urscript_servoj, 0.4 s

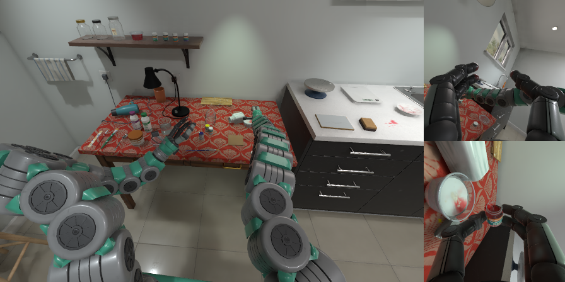R joints -39 27 25 9 -51 -5 33, 1034 -150 92, 95 5 -31, 31 10 95, 21, tips 0 -20 145, 12 18 146, -12 19 147. L joints 23 17 29 35 -114 -27 106, 599 161 304, 61 -61 50, -79 -49 37, 55, tips 0 37 145, 12 -36 147, -12 -36 147. Camera 33 9 738, 74 8 -67, 11 -99 0
servoj([-0.6791, 0.4655, 0.4407, 0.1557, -0.8855, -0.0818, 0.5774]) # right
rq_move(212) # right
set_thumb([0.000, -0.020, 0.145]) # right
set_index([0.012, 0.018, 0.146]) # right
set_middle([-0.012, 0.019, 0.147]) # right
servoj([0.3939, 0.3011, 0.5101, 0.6059, -1.9830, -0.4690, 1.8562]) # left
rq_move(143) # left
set_thumb([0.000, 0.037, 0.145]) # left
set_index([0.012, -0.036, 0.147]) # left
set_middle([-0.012, -0.036, 0.147]) # left

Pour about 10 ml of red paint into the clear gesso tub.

servoj([-0.6501, 0.4578, 0.4249, 0.1672, -0.7829, -0.0861, 0.6686]) # right
rq_move(242) # right
set_thumb([0.000, -0.003, 0.139]) # right
set_index([0.012, 0.005, 0.142]) # right
set_middle([-0.012, 0.005, 0.142]) # right
set_thumb([0.000, 0.038, 0.145]) # left
set_index([0.012, -0.035, 0.147]) # left
